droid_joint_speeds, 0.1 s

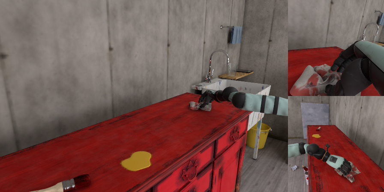R joints -12 31 67 45 -29 24, 726 -17 970, 63 0 -78, 50 -77 40, 31, tips 16 22 124, 22 67 125, 5 69 125, -13 70 121, -32 68 110. Torso joints 485. Base. Camera 131 1079 1360, 67 -69 -27, -72 -69 -1

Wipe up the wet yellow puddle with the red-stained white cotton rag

[0.00, 0.00, 0.00, 0.00, 0.00, 0.00, 0.77, 0.000, 0.013, 0.000, -0.002, -0.016, 0.000, 0.000, -0.016, 0.000, 0.001, -0.013, 0.000, 0.003, -0.024, 0.000, 0.000, 0.000, 0.000, 0.00]
